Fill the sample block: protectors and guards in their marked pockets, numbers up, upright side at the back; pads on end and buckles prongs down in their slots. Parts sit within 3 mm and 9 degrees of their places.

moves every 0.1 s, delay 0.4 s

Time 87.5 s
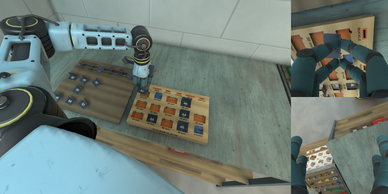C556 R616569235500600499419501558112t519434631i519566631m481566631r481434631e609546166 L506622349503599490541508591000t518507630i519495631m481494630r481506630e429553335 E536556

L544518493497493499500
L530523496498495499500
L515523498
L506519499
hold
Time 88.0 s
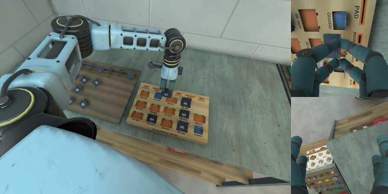C556 R615569235500600499419501558112t519434631i519566631m481566631r481434631e608546166 L529626346503599485528514595000t518507630i519495631m481494630r481506630e452557339 E536556

L499506500
hold
hold
hold
hold
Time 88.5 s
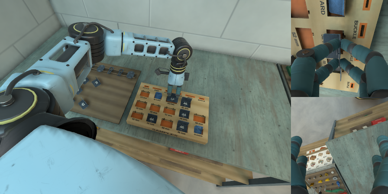C556 R615569235500600499419500558112t519434631i519566631m481566631r481434631e608546166 L532632345504599484527514595000t518507630i519495631m481494630r481506630e457560339 E536556

hold
hold
L498499500
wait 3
L499500500499499500500
L499502499497499501500
L499504499
L499505499
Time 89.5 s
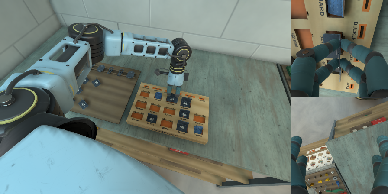C556 R615569235500600499419500558112t519434631i519566631m481566631r481434631e608546166 L532632346504599484527514595000t518507630i519495631m481494630r481506630e457561339 E536556

L498504500t500489495i500519490m500517490r500482490
L497503500
L497502501
L497501501500500501500
L498501502500501503500
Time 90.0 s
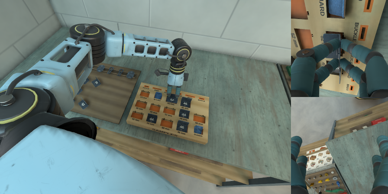C556 R615569235500600499419500558112t519434631i519566631m481566631r481434631e608546166 L532633345503598482526517595000t518507630i519495631m481494630r481506630e457561339 E536556

L500501502500501504500
L501502503501501505500
L501502503503500504500
L500502499510500502500
L499502496515500499500e496491502
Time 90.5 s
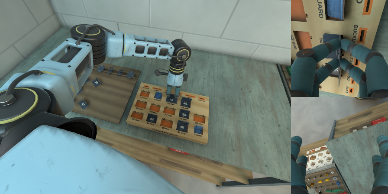C556 R615569235500600499419500558112t519434631i519566631m481566631r481434631e608546166 L532634346500598482526518595000t518507630i519495631m481494630r481506630e459562339 E536556

L498502495514500498500
hold
hold
hold
hold
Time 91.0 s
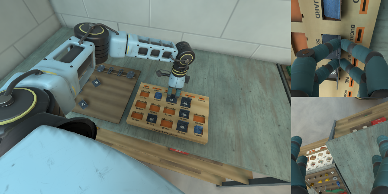C556 R615569235500600499419500558112t519434631i519566631m481566631r481434631e608546166 L532635346499600494526506596000t518507630i519495631m481494630r481506630e460560339 E536556

hold
Lt500491497i500514493m500513494r500486493
L499499500t500497499i500505498m500504498r500495498
Lt500501500i500499500m500499500r500501500
Lt500503500i500497500m500497500r500503500
L499499499t500505500i500495500m500495500r500505500
Lt500512500i500486499m500488500r500512500
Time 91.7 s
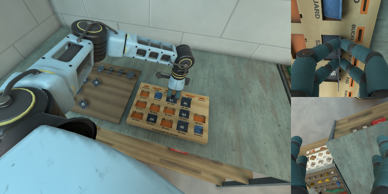C556 R615568235500600499419500558112t519434631i519566631m481566631r481434631e608546166 L532635346499600497525503597000t518508631i519494631m481494630r481507631e459559339 E536556

Lt500509500i500488499
Li500491500m500492501r500508500
Li500497500r500503500
hold
hold
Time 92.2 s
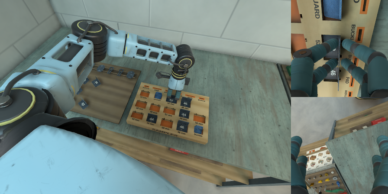C556 R615568235500600499419500558112t519434631i519566631m481566631r481434631e608546166 L532635346499600497526503597018t518518631i519484631m481484631r481516631e459559339 E536556

L499499500
hold
L499497500
L499496500
L499493499
L498490499
L497484499
L494480500
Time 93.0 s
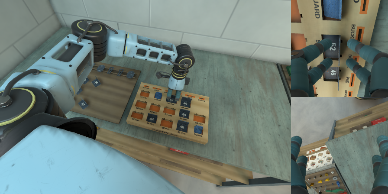C556 R615568235500600499419500558112t519434631i519566631m481566631r481434631e608546166 L532635346499600497526503597022t518519631i519481631m481480631r481519631e459559339 E536556

L485478499501502499500
L473480499501504499500
L458485498501506499500
L446490498501507499500
L437495497501508500500
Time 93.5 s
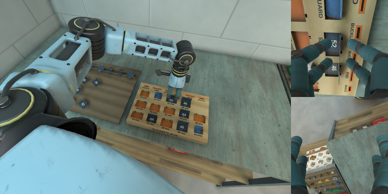C556 R615568235500600499419500558112t519434631i519566631m481566631r481434631e608546166 L531629346500600497526503597022t518519631i519481631m481480631r481519631e456556339 E536556

L432498496501509500500
L431500496501509500500
L430500495501509500500
L430500495501509500500
L430500495501510500500
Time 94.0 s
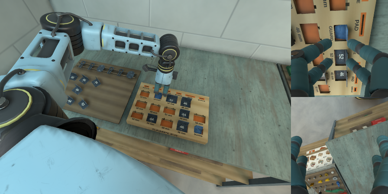C556 R616568235500600500419500558112t519434631i519566631m481566631r481434631e608546166 L513624345501600499534500594022t518519631i519481631m481480631r481519631e435553337 E536556

L430500496501510499500
L430500496502509499500
L430500496502509500500
L430500496502509500500
L430500496502509500500e462493439
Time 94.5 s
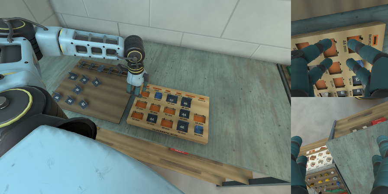C556 R616568235500600499419500558112t519434631i519566631m481566631r481434631e609546166 L483624344503600501547498588022t518519631i519481631m481480631r481519631e410552323 E536556

L430500496502509500500e468493438
L430500496502509500500e474494437
L431502495501510500500e480493440
L435505495501509500500
L440509496501508500500
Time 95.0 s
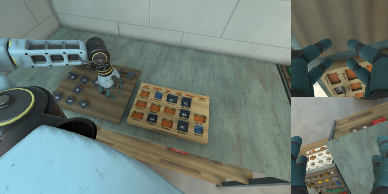C556 R616568236500600499419500558112t519434631i519566631m481566631r481434631e609546167 L458624343504600504557495582022t518519631i519481631m481480631r481519631e392548300 E536556

L450513497502507500500
L462517498
L476517498501503500500
L487514499
L494509499
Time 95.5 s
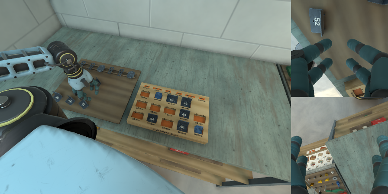C556 R616569236500600499419500558112t519434631i519566631m481566631r481434631e609546167 L430627342506600505567492574022t518519631i519481631m481480631r481519631e387546280 E536556

hold
hold
hold
L500500499
hold
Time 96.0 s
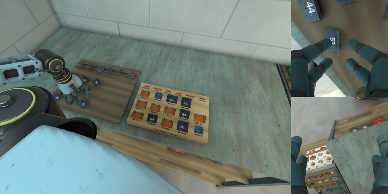C556 R616569236500600499419501558112t519434631i519566631m481566631r481434631e609546167 L424632341506600505569492572022t518519631i519481631m481480631r481519631e386546278 E536556

hold
hold
hold
L501500499
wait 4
L500508499500501500500t500495500i500505500m500506500r500495500e500505502
L500515499501502500500
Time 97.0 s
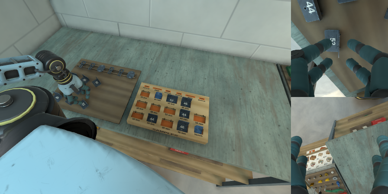C556 R616569236500600499419501558112t519434631i519566631m481566631r481434631e609546167 L425633341506600506569492572022t518519631i519481631m481480631r481519631e386546278 E536556

L500518500t500495500i500505500m500506500
L500517500t500495500i500505500m500506500r500495500
L500511500t500495500i500505500m500506500r500495500
Lt500495500i500505500m500506500r500495500
L500502499t500495500i500505500m500506500r500495500
Lt500495500i500505500m500506500r500495500
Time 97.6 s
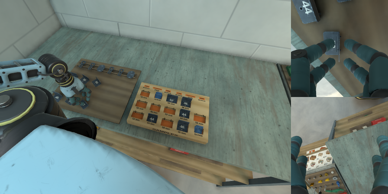C556 R616568236500600499419500558112t519434631i519566631m481566631r481434631e609546167 L425638341506600506570491571010t518513631i519487631m481487632r481514631e387547280 E536556

Lt500495500i500505500r500495500
Lt500499499i500501499m500503498r500499499
Lt500495497i500508496m500510495r500492496
Lt500490495i500515492m500517491r500485492
L500497500t500488494i500519490m500519489r500481490
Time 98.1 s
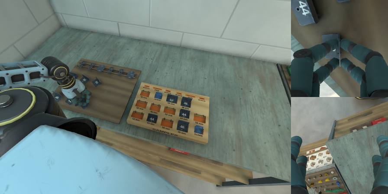C556 R616568236500600499419501558112t519434631i519566631m481566631r481434631e609546167 L425639341506600506570491571000t518507632i519492632m481493632r481508632e387547281 E536556

L500494500
L500488499
L501481499i500517491m500518490
L505472499500499500500
L511466499499498500500e499498492
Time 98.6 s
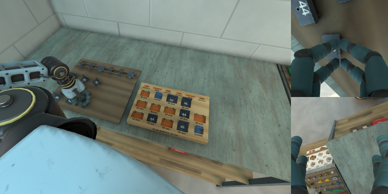C556 R616568236500600499419501558112t519434631i519566631m481566631r481434631e609546167 L425638341506600506570491571000t518506630i519493630m481495631r481508631e387547281 E536556

L525465497498496500500e500502500
L539469496497495500500
L553478494496493501500
L563486494496492501500
L569494493495491501500
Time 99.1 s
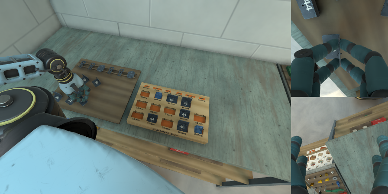C556 R616568236500600499419501558112t519434631i519566631m481566631r481434631e609546167 L428628341506600506569492572000t518506630i519493630m481495631r481508631e386546278 E536556

L571498492495490500500
L572499492495490500500
L571499491495490500500
L571499491495490500500
L571500491495490500500
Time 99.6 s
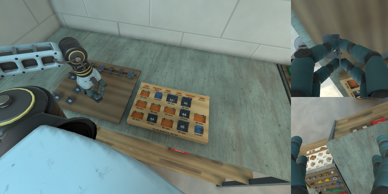C556 R616568236500600499419501558112t519434631i519566631m481566631r481434631e609546167 L452622339504600501560497580000t518506630i519493630m481495631r481508631e390547295 E536556

L572500491495490500500e555506558
L572500492495490500500
L571499492496490500500
L571499492496490500500
L571499492496490500500
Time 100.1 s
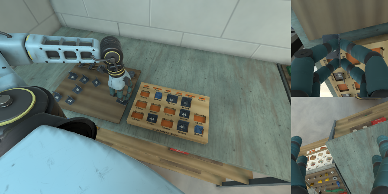C556 R616568236500600499419501558112t519434631i519566631m481566631r481434631e609545167 L481622336503600494549504587000t518506630i519493630m481495631r481508631e407551321 E536556

L571500492495490500500
L567505492496490500500
L560510493496491500500e560506512
L545518495497493499500e546508506
L530523497498495499500
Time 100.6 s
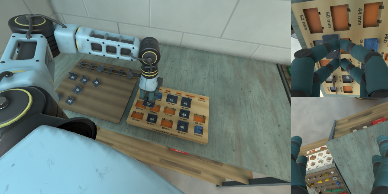C556 R616569235500600499419501558112t519434631i519566631m481566631r481434631e609546166 L510622333503599488536510593000t518506630i519493630m481495631r481508631e433554336 E536556

L516523499
L506519500
hold
L499506500
hold
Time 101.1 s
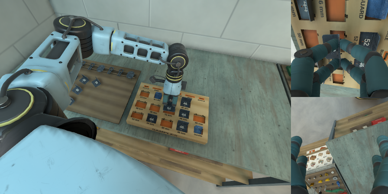C556 R615569235500600499419500558112t519434631i519566631m481566631r481434631e608546166 L527629330503599484528515595000t518506630i519493630m481495631r481508631e451557339 E536556

hold
hold
hold
hold
hold
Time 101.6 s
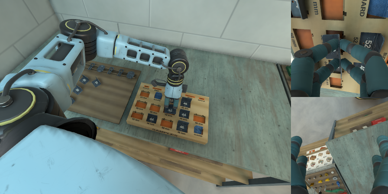C556 R616569235500600499419500558112t519434631i519566631m481566631r481434631e608546166 L528632331504599484527514595000t518506630i519493630m481495631r481508631e452559339 E536556

L498499500
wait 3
L498500500499503500500
L499502500498505500500
L499504500m500517491r500481490
L499505500499503500500
L498504500
L497503501
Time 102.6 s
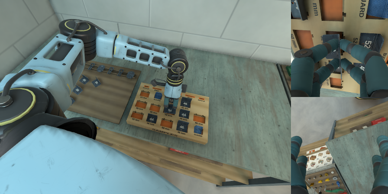C556 R616569235500600499419500558112t519434631i519566631m481566631r481434631e608546166 L528632331504598483529515594000t518506630i519493630m481495631r481508631e452559339 E536556

hold
L497501502499501500500
L498501502500501502500
L500502502500502504500
L501502503501501505500
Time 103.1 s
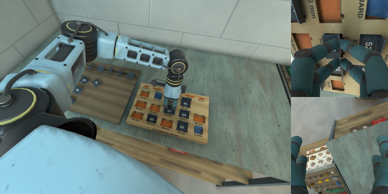C556 R616569235500600499419500558112t519434631i519566631m481566631r481434631e608546166 L527634331503598482532516593000t518506630i519493630m481495631r481507630e452560339 E536556

L501502503503500505500
L500502499510500502500
L499502496516500499500
L498501495514500497500
hold
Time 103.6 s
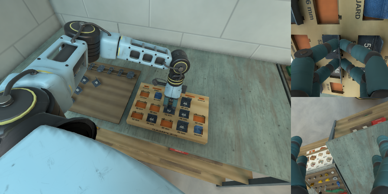C556 R615569235500600499419500558112t519434631i519566631m481566631r481434631e608546166 L528635332498599483532517593000t518506630i519493630m481495631r481507630e455560339 E536556

hold
hold
hold
hold
Lt500492496i500514493m500513493r500485492
